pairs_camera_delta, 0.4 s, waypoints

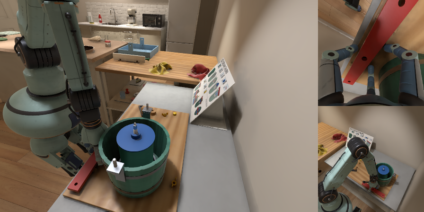R -229 184 575, -4 83 56, 98 15 -15, 69, tips 0 -43 146, 37 21 146, -37 21 146. Base. Camera 1295, 4 -83 -56

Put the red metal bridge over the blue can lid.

position x=+0 y=+1 z=+0 rotation rx=-0.3 ry=+0.1 rz=+0.6 grip=-9 thumb thumb_x=+0 thumb_y=+3 thumb_z=+0 index index_x=-3 index_y=-2 index_z=+0 middle middle_x=+4 middle_y=-2 middle_z=+0 | base forward=+0 left=+0 turn_left=+0.0
